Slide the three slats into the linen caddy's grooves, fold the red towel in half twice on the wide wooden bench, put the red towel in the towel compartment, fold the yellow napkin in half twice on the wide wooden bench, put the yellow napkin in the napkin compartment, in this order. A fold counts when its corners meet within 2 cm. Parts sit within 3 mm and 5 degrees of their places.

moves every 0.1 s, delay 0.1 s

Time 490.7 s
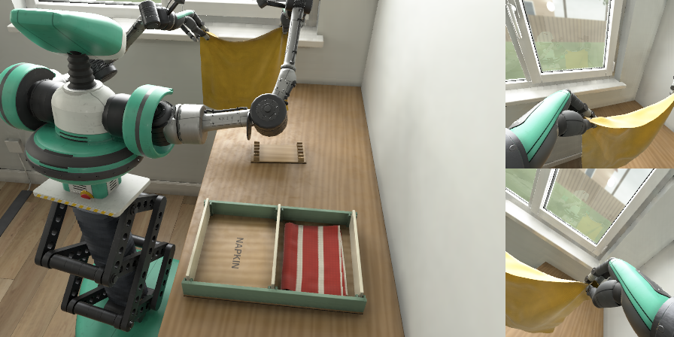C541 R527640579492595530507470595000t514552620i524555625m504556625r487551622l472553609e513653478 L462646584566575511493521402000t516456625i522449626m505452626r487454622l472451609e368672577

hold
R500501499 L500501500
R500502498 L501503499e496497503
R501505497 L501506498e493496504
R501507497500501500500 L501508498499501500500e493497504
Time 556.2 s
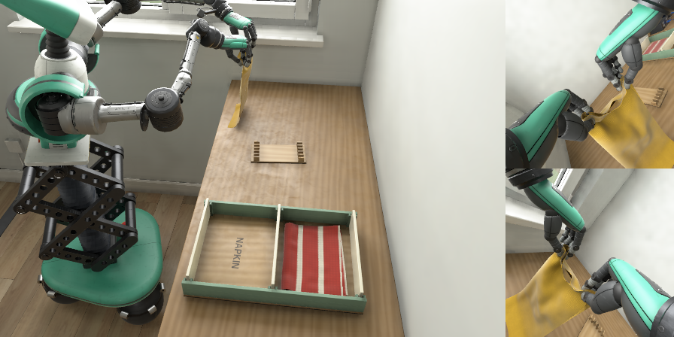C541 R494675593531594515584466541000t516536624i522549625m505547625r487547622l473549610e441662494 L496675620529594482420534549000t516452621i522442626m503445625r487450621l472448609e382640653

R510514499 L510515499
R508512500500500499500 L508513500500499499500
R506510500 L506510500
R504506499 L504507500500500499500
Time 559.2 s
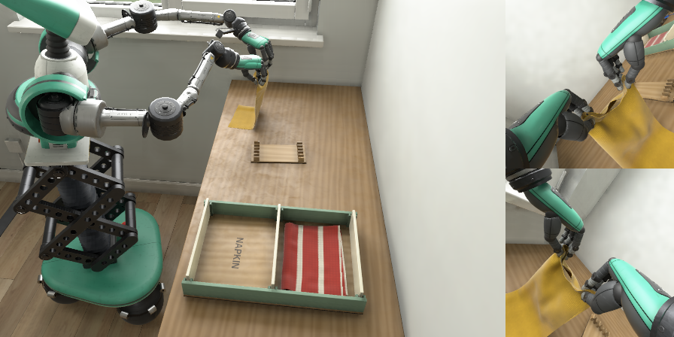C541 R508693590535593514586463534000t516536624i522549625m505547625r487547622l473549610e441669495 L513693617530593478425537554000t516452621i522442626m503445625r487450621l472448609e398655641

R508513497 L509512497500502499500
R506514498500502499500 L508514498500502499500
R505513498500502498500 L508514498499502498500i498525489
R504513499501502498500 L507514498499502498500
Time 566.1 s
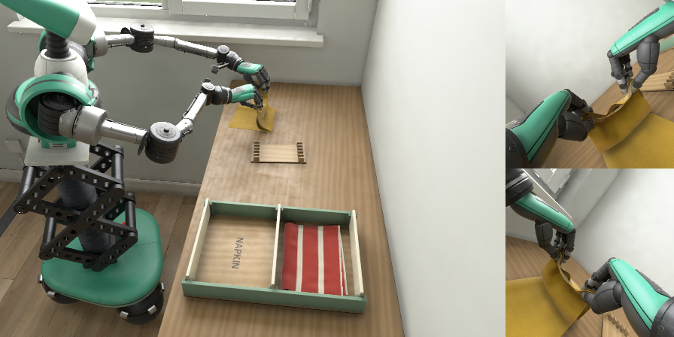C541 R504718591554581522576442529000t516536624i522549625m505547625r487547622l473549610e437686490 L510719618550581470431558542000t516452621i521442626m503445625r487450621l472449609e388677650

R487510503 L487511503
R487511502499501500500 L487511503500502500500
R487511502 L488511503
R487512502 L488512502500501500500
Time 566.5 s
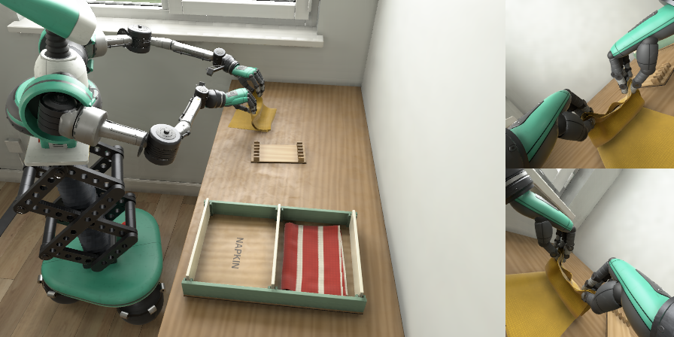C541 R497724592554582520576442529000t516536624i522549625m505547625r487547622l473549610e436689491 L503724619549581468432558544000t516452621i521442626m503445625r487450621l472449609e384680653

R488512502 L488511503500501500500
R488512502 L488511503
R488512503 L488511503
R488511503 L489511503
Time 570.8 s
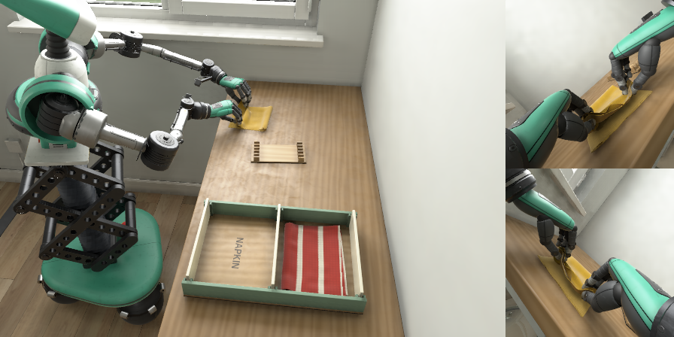C541 R485737596554582520576442529002t515538624i521556626m504556626r487555621l472558610e433697494 L492737622549581468432558545005t515461623i521442625m504441625r487442621l472439609e374687657

R502496501t500498500i500503499m500503499r500503500l500502500 L503497498t500508501i500497500m500498500r500497500l500498500
R501497501t500493500i500506499m500507500r500508500l500507500 L501497498t500508500i500492500m500493500r500492500l500492500
R499498502t500497500i500501500m500502500r500503500l500504500 L499497499t500501500i500497500m500498500r500497500l500496500
R498498502t500492500i500507500m500507500r500508500l501508500 L497498499t500506500i500493500m500493500r500493500l500492500
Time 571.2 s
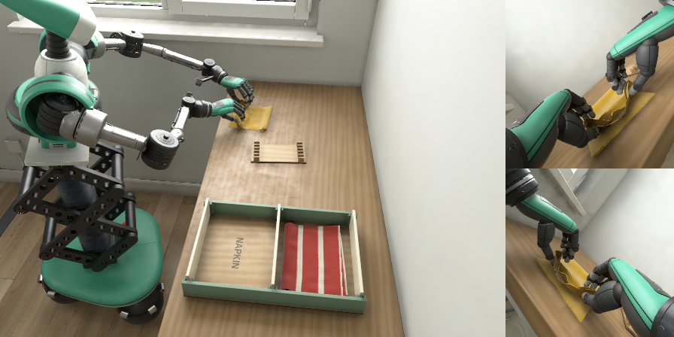C541 R486736597554582520576442529012t515534624i521561625m504561625r487561621l472563610e433696495 L492736622549581468432558545020t515471624i521436625m504436625r487436621l472434609e375687657

R497498502t500497500i500502500m500502500r500503500l500503500 L496498499t500502500i500498500m500497500r500497500l500497500
R496498502t500492500i500507500m500507500r500507500l500507500 L495499500t500507500i500493500m500492500r500492500l500493500
R494499502t500497500i500502500m500502500r500502500l500503500 L494500501t500502500i500498500m500498500r500498500l500498500
R493500502t500492500i500507500m500507500r500507500l500508500 L494500501t500507500i500493500m500493500r500494500l500493500
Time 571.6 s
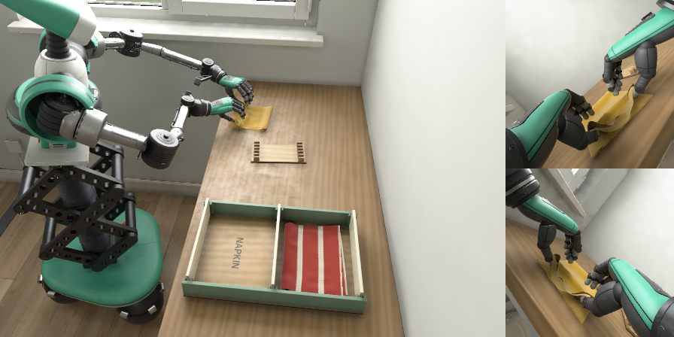C541 R484735598554582520576442529026t515526624i521568625m504568625r487568621l472570610e432697496 L490735622549581468432558545032t515477624i521430625m504429625r487428621l472427609e373686658

R493500502t500491500i500509500m500509500r500509500l500509500 L494500502t500506500i500494500m500495500r500495500l500494500
R493499503 L493499502
R493499502 L492499501
R493499501 L493499501
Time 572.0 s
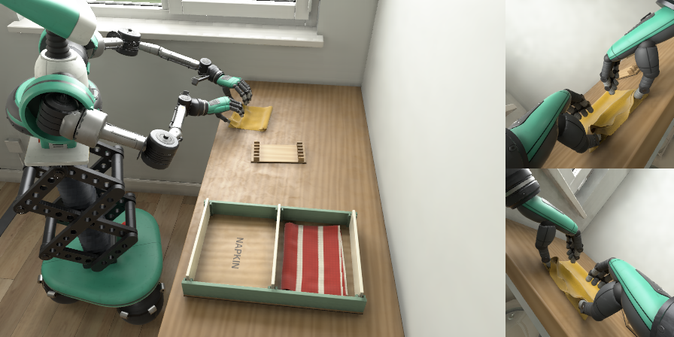C541 R482735598554582520576442529042t515518624i521576625m504576625r487576621l472578610e432697496 L488735622549581468432558545043t515482624i521424625m504424625r487424622l472421609e370686660

R493499501 L493499501
R492499502 L493499502
R493499502 L493499502
R496499501
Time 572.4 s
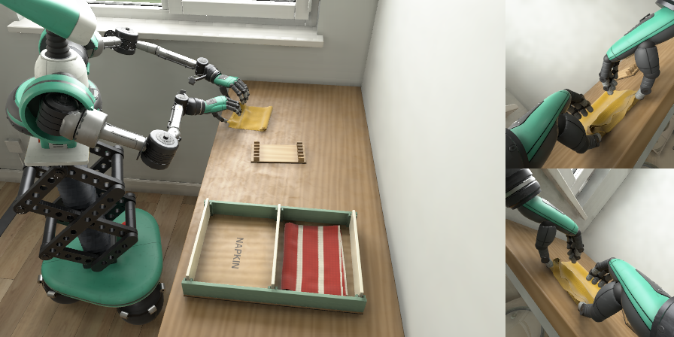C541 R478735599554582520576442529044t515517624i521577625m504577625r487577621l472579610e432698497 L484735623549581468432558545044t515482624i521424625m504424625r487423622l472421609e367685661

hold
L500500499
hold
hold
R499498500e502497500 L500498500
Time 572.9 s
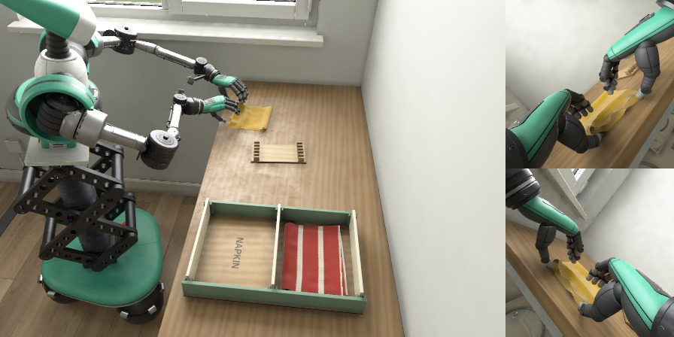C541 R478735599554582520576442529044t515517624i521577625m504577625r487577621l472579610e432698497 L484735623549581468432558545044t515482624i521424625m504424625r487423622l472421609e367685661

R499496499t500501500r500499500l500499500 L500496500t500499500r500501500l500502500
R500494499t501505500i500498500 L500492500i500501500l500501500
R500491500t500502500m500499500r500498500 L500489500i500502500m500501500l500502500
R499488500t500503500l500499500 L500487500t500496500i500501500r500505500l500505500
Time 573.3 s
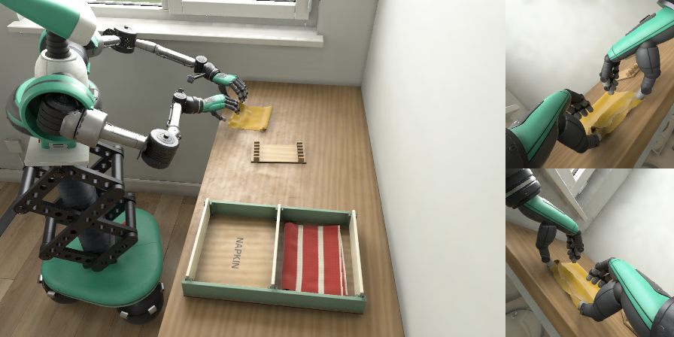C541 R478732599554582520576442529041t515520624i521575625m504577625r487576621l472578610e432697496 L484732623549581468432558545042t515482624i521424625m504424625r487424622l472422609e367684662

R501486500t500508499i500496500m500497500r500498500l500498500 L500485500t500498500i500501500m500502500r500502500l500502500
R505488499t500499500i500501500m500500501 L504487499t500497500i500501500r500505500l500504500
R509492498t500505499i500497500m500499500r500497500l500497500 L510491498t501491499i500505500m500503500l500503500
R513497497t500498500i500499500m500498500r500498500l500499500 L513497497t500499500i500503500r500501500l500501500
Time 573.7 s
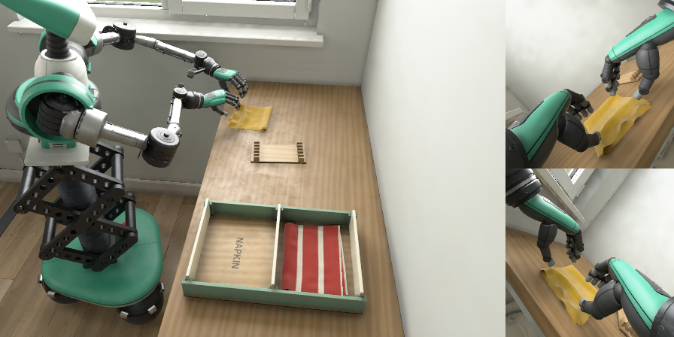C541 R480727599554582520576442529037t515523624i521574625m504575625r487574621l472576610e433695496 L486727623549581468432558545036t515478624i521426625m504426625r487429622l472427609e368681662

R515500496t500503500m500499500r500497500l500497500e502495498 L513499497t500494499i500503500m500503500
R516501497t501510498i500495499m500497499 L513500497t499502500r500499500l500499500
R515500497t500500501i500498500m500496500r500498500l500497500 L513500498t500498500m500501500r500501500l500501500
R513500497t500502500i500498500m500498500 L512501498t501493499i500504500m500502500
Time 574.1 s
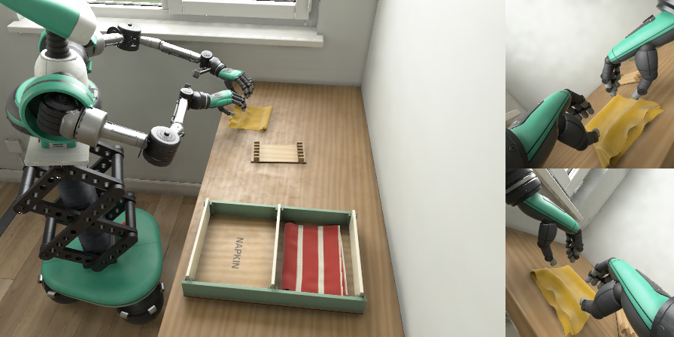C541 R486728598554582520576442529026t516529623i521569625m504572625r487571621l472573610e434693495 L492727622548581468432558545031t515475624i521429625m504429625r487429622l472427609e374681659

R511500497t499495502i500501501r500499500 L511500498t500501500i500499500m500501500
R508500498t500499500 L508500499t500498500i500502500m500502500r500501500
R504500499t500498500i500499500m500498500 L504500499t499505501i500499500m500501500
Rt500499500i500499500 Li500501500
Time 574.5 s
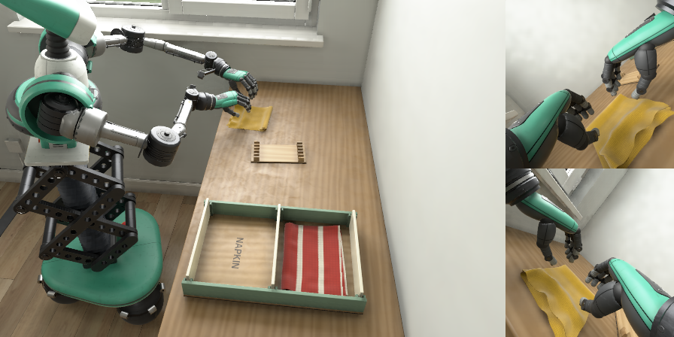C541 R490728597554582520576442529030t515526624i521570626m504571625r487570621l472572610e434693495 L496728621548581468432558545027t515473624i521431625m504431625r487430621l472428609e377682657

L500500499
R500500500
hold
hold
R498500500 L498499500
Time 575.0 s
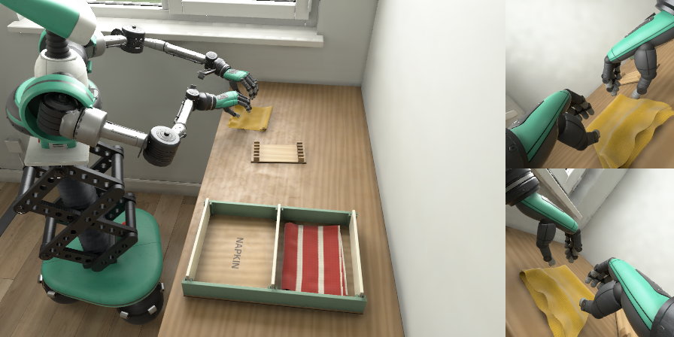C541 R490728597554582520576442529029t515524624i521569625m504569625r487570621l472572610e434693495 L496728621549581468432558545029t515476624i521431625m504431625r487430621l472428609e377682657

R495500500 L495500501
R491500500 L491500501
R488501501e500500500 L487500502
R485501503 L485500502
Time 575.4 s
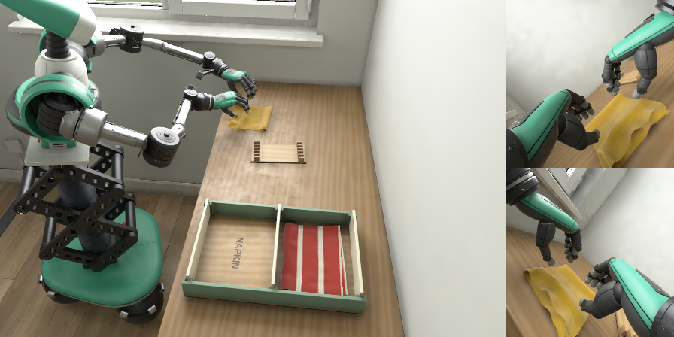C541 R487729597554582520576442529029t515525624i521569625m504569625r487570621l472572610e434694494 L492728621549581468432558545029t515476624i521431625m504431625r487430621l472428609e374682659

R484500503 L483501502
R483501503 L483501502
R484502503 L483502502
R484505503 L484505502
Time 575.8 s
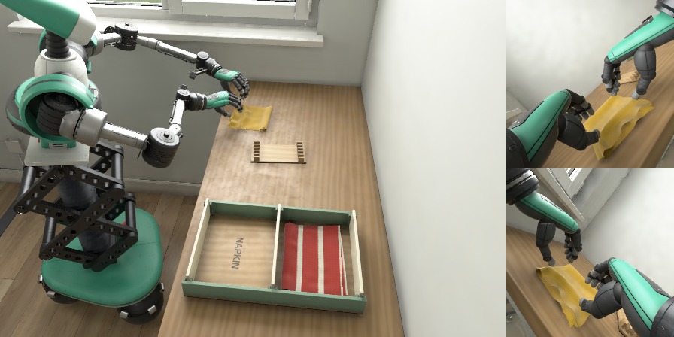C541 R480729598554582520576442529029t515525624i521569625m504569625r487570621l472572610e433695495 L485728622549581468432558545029t515476624i521431625m504431625r487430621l472428609e367681663

R486508502 L486508502
R490511502e498504503 L490512501
R493514501 L493514500
R495514501 L495515499
